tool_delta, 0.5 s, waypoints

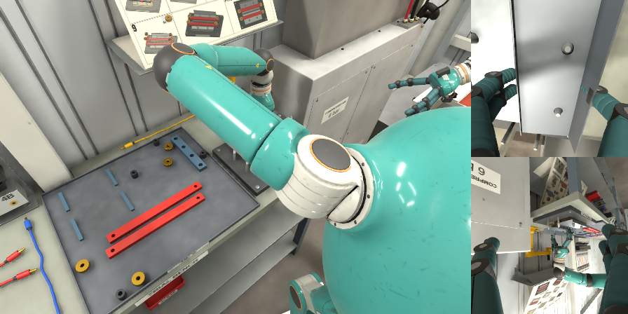R 526 532 728, -83 56 2, -2 0 -100, 126, tips 0 -75 146, 12 74 147, -12 74 147. L 86 624 679, 7 99 -10, -64 12 76, 80, tips 0 49 145, 12 -48 147, -12 -49 147. Base. Camera 683, 0 74 67, 100 0 0

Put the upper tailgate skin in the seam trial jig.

R500500500500500500500t500500500i500500500m500500500 L501500504500500500485t500489500i500511499m500511500
